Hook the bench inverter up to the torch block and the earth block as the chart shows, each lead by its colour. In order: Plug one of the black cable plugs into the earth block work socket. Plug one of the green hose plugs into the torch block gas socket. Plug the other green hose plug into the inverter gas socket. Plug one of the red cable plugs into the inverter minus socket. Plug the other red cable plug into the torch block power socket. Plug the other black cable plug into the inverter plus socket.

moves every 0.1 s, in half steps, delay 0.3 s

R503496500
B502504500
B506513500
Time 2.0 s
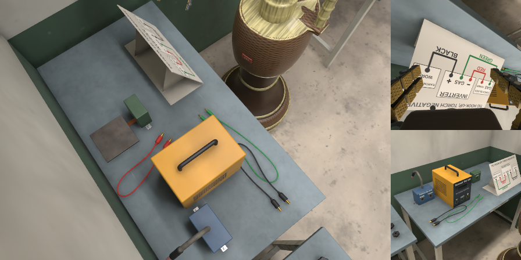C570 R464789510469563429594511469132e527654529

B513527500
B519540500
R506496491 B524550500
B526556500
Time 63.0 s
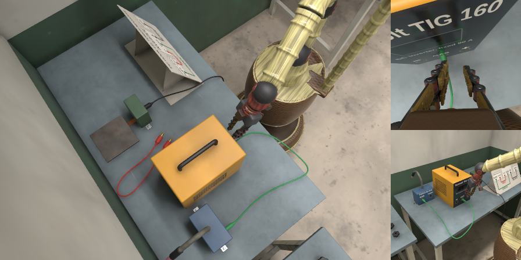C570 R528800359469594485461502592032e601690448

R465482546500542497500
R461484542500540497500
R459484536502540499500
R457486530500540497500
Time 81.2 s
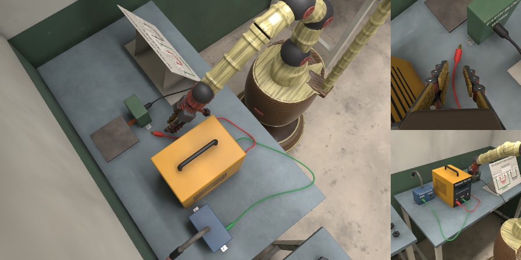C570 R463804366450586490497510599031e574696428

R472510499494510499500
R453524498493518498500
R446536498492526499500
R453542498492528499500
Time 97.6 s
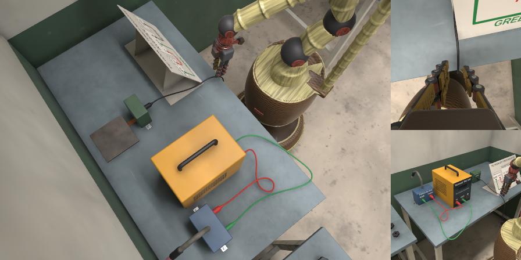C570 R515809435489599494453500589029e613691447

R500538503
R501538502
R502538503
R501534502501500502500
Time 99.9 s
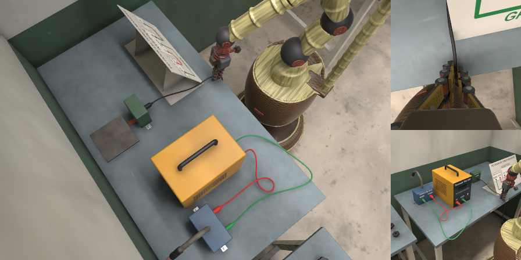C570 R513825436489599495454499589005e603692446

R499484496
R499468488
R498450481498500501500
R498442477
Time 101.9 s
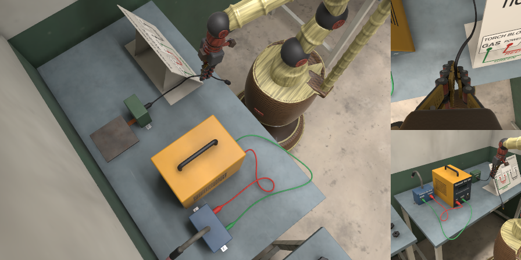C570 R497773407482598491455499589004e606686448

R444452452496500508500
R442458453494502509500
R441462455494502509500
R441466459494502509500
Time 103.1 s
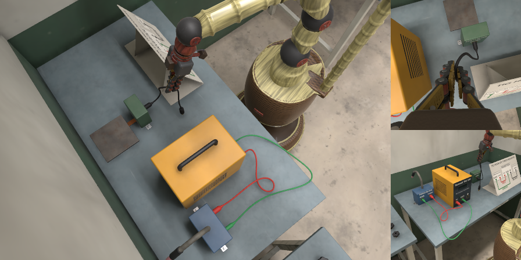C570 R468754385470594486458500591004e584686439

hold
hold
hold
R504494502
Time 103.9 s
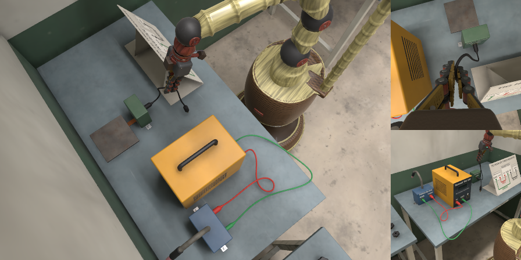C570 R467754384469594485458501591004e584686439

R508498504500502500500
R520504513502506499500
R534510522502510499500
R544516529500514497500
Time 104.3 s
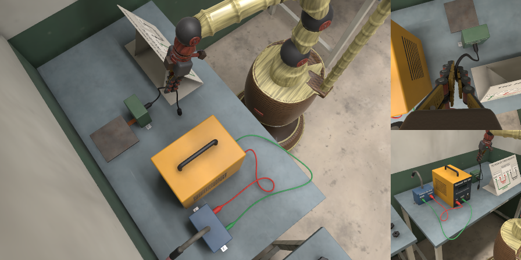C570 R467754385469594485458501591004e584686439

R551524534502518496500
R555532539504520495500
R556536538502522493500
R556538538501522494500
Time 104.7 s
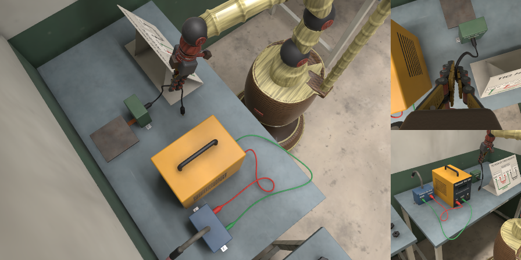C570 R473756388469594488464501593004e589686441

R555542539502522493500
R552546539502522493500
R549548535501522494500
R548550534501520494500
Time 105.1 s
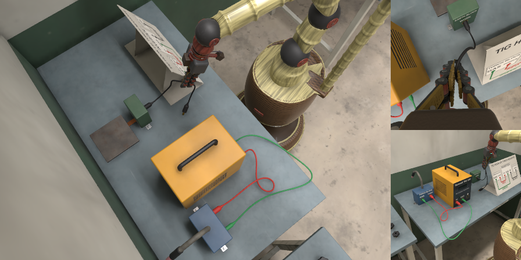C570 R485765396471595494480500598004e600686446

R546552535501520494500
R542554533501520494500
R538558531501522494500
R537560529501522494500
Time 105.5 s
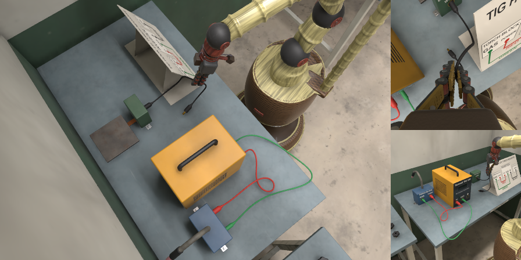C570 R494774402473596498493500600004e605686448

R536562528501520494500
R535564526499520496500
R531564524499520496500
R529566526499518496500
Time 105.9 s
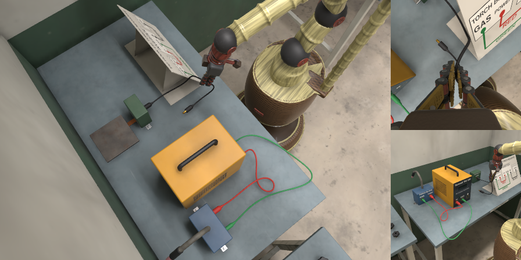C570 R502787408477597502509500600004e608688450

R527566522499518496500
R524568522499518496500
R522566519499518496500
R519560518500514497500
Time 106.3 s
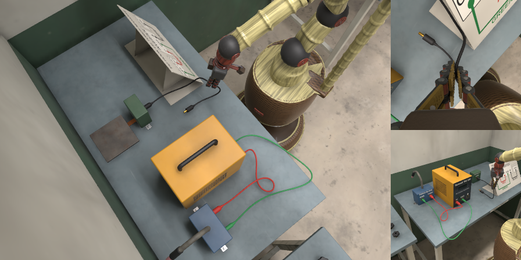C570 R508799412480598505521500598004e608689450

R514548512499512498500
R513536510499508498500
R508524507500506500500
hold
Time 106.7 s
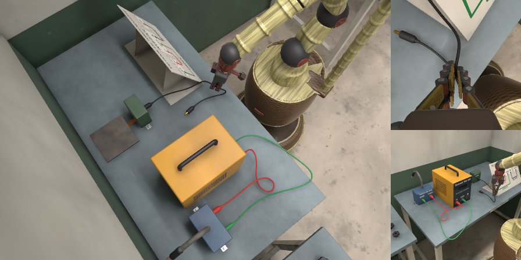C570 R512813416483598507532499595004e605690449

hold
R501498502
hold
R501500502498500501527
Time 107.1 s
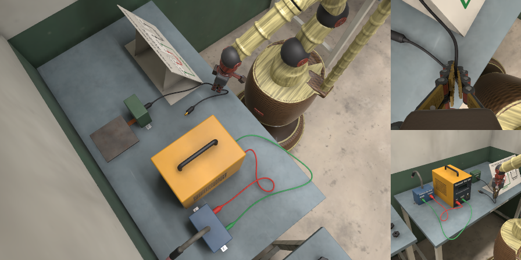C570 R514818417484598507536499593004e603691448

hold
hold
hold
hold
hold
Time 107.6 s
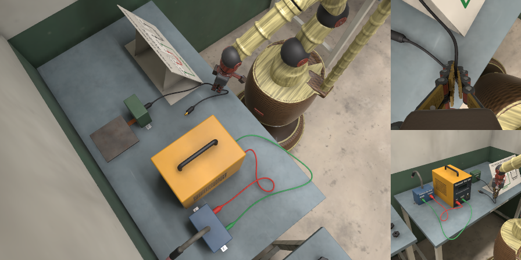C570 R514819417483598507536500593004e604691448

hold
hold
hold
hold
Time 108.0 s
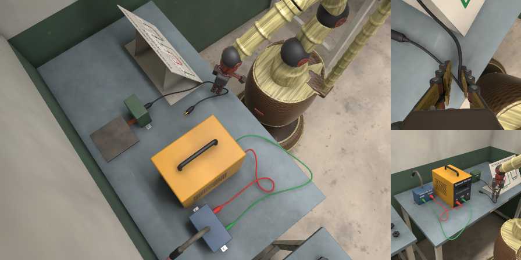C570 R514819417483598507536500593027e604691448

hold
hold
R500498503
hold
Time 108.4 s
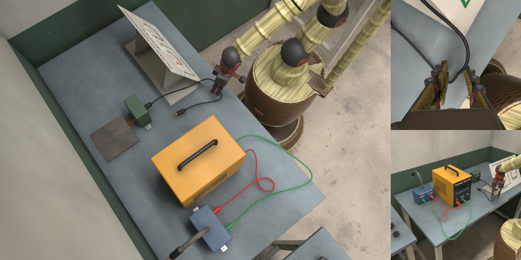C570 R514819417483598507536500593031e604691448

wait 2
R500476503
R498454501
R494436499500494500500
R490434493501488502500
R471440482502478506500
R454448472501470512500
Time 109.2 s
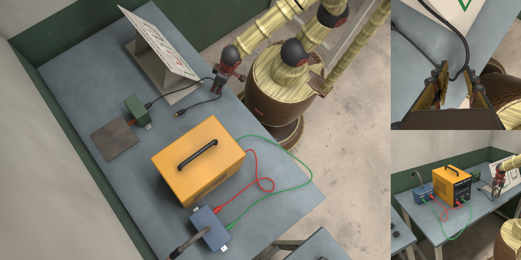C570 R514815417483598507536500593031e606690449

R441464465502464513500
R435472461502462513500
R432486456501462512500
R429494456501462512500
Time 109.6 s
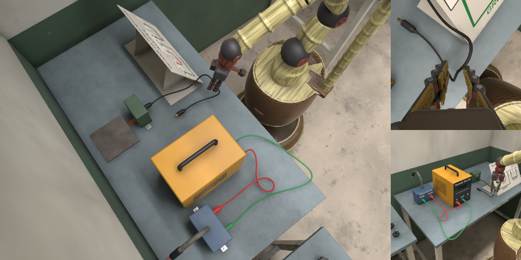C570 R509803414479598505523500597031e608689450

R429504456500462513500
R429510456498462514500
R434522459497462512500
R439532463497462510500
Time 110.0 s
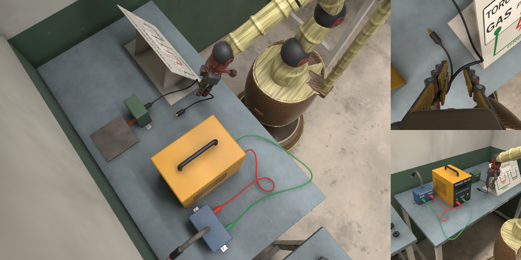C570 R495800405471596500497499600031e600689446

R447544470496462508500
R455550477494466509500
R473548488495474506500
R488538494496484505500
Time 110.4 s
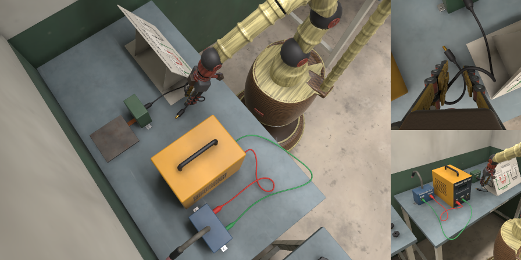C570 R480806396465593490468499595031e586691440

R497522500497492502500
hold
hold
hold
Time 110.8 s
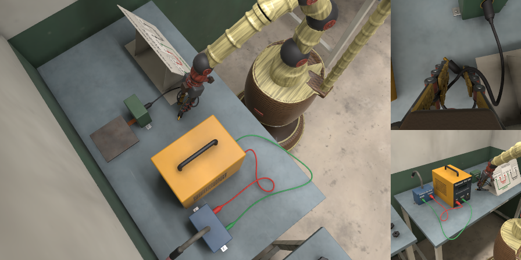C570 R474814393465592482453500588031e580693438

hold
hold
R503498500
hold
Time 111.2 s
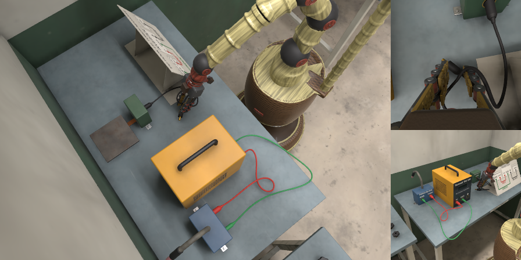C570 R474815393465592481452500588031e579693438

hold
hold
R513492508502506499500
R526486515502514496500
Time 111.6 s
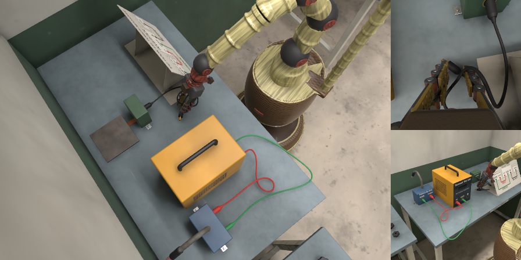C570 R474816393465592481452500588031e580693438

R540480523504522495500
R546482528504526492500
R548484531504530492500
R551486534503532490500
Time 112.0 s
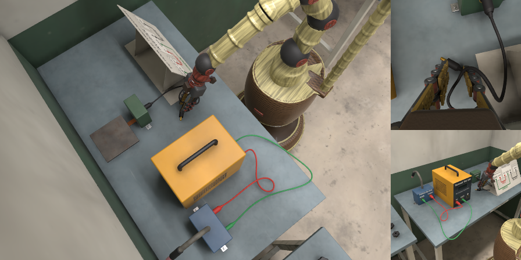C570 R479814395465593485460500592031e584692439

R552488536503534490500
R551492537502536489500
R551496537502538489500
R548498537502538489539
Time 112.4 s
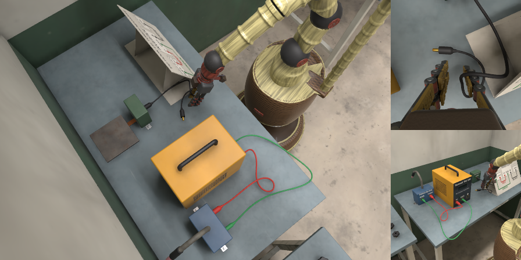C570 R487811401467594493478500597031e590690442

R548500537500538490500
R548504537500538490500
R546504538499538488500
R545506536499538488500
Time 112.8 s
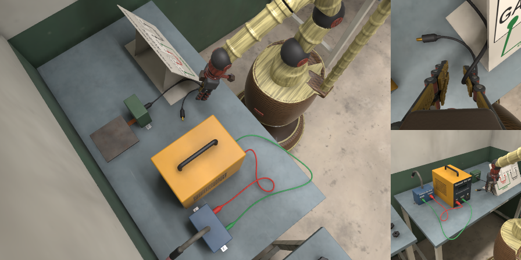C570 R497811408473596501503500600031e596690444

R542508536497538490500
R542512536498538491500
R538512534497538492500
R534510532497534492500
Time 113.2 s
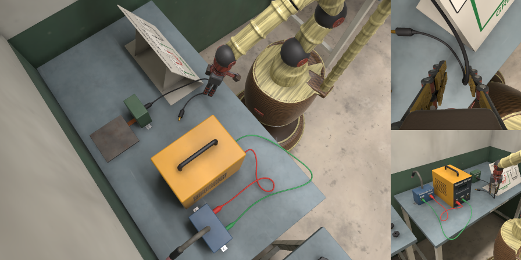C570 R506812415480598506529500596043e601689447

R528508527498526494500
R520506520499520496500
R513504510
hold
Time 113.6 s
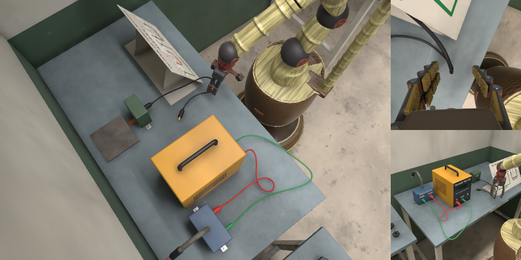C570 R514815421487599508553500585070e605690448

R501498502
hold
hold
hold
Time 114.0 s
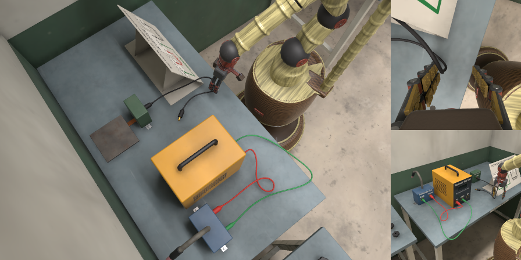C570 R516816423488599508557500582070e605690448

hold
R500498503
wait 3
R508480491500498500500
R516462478500492500500
R525452454501482502500
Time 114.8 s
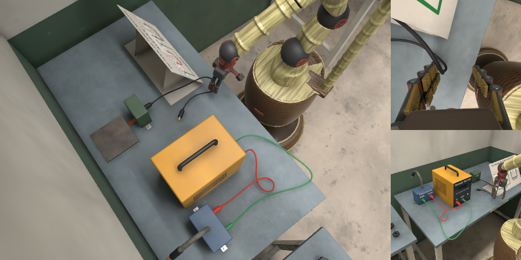C570 R516816423489599508557500582070e605690448

R528458434501470502500
R516468425501464502500
R499476433501460502500
R481484444503460500500
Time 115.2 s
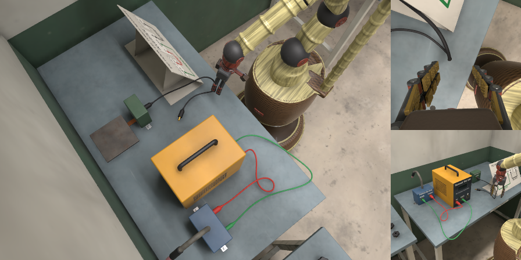C570 R520808414487599508548499588070e610689451

R472490453504458502500
R464492459502460503500
R464494465502460503474
R460494470502460503500
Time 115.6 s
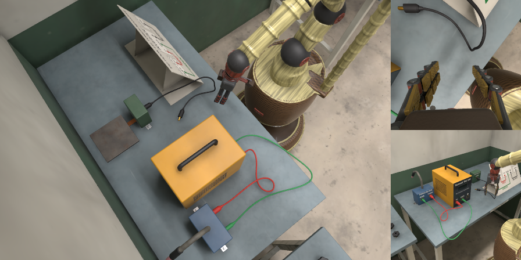C570 R517805402484598507522497598070e605689449

R458496474502460503500
R455498477501460504500
R454500479501460504500
R455500484501460504500
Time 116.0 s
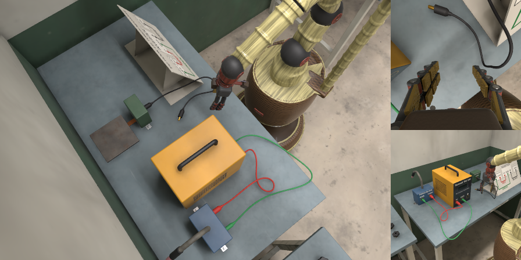C570 R509805395481598504494495600070e599688445

R454502485502460506500
R454504489502460506500
R456506491502460506500
R455506494501460504500
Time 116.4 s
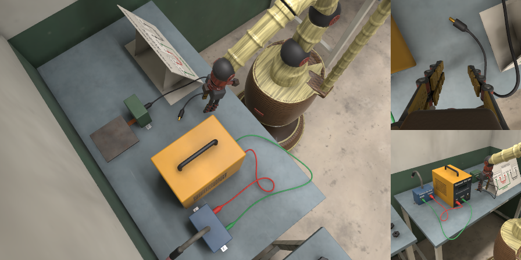C570 R499805391478598499466493594044e593689442

R455508497501460504500
R457512503501460504500
R458514504502460506500
R460518510502460506500
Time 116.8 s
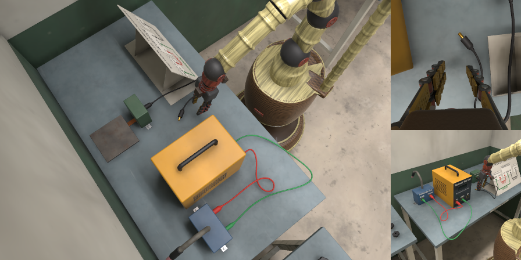C570 R491807390477597495445491583044e588689439

R461522515501460504500
R466526518501464504500
R469528516499468506500
R474522505500476503500
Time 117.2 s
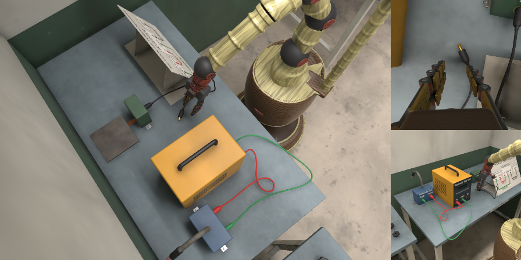C570 R482812391477597488422489561044e580691437

R478512491500486503500
R487504490501494502500
R498500494
hold
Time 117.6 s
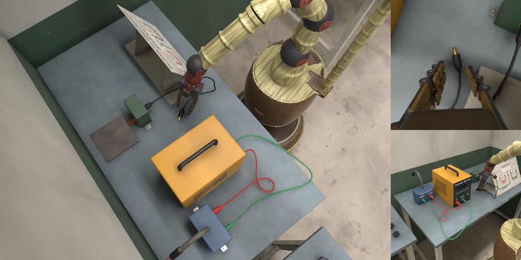C570 R476816393478596484413488548044e575693436

hold
hold
R501508502498500497500
R500520503496498495500
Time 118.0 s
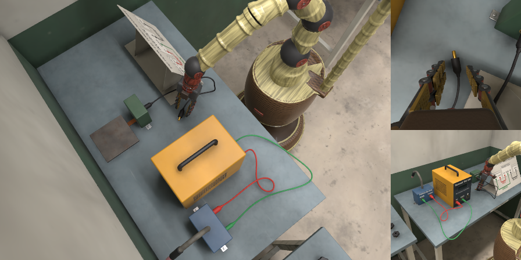C570 R475817391478596484412487546044e573693435

R500530503495498494500
R500530500495498494500
R502524499496498495500
R501516502498498497500
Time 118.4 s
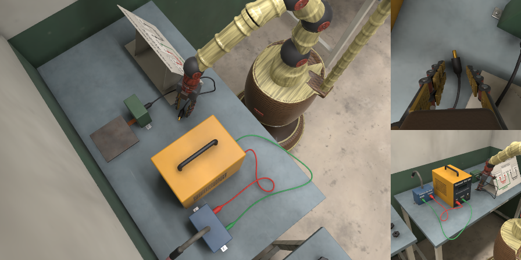C570 R475820392480596483412490546044e571694435

hold
hold
R503502500500500500500
R503502500500500500460
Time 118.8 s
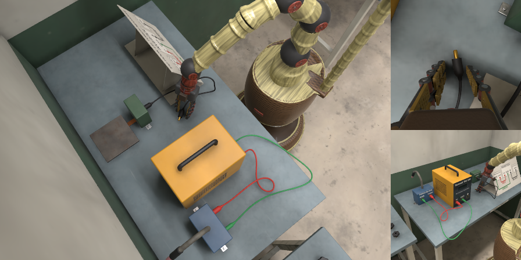C570 R475824391483597480411494545044e567696434

R501502502500500500460
R501502502501500502460
hold
R501502502500500503460
R500502503500500503465
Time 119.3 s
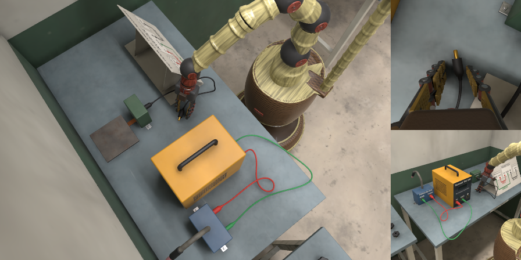C570 R475824391484597480411495545044e566696434

hold
hold
hold
hold
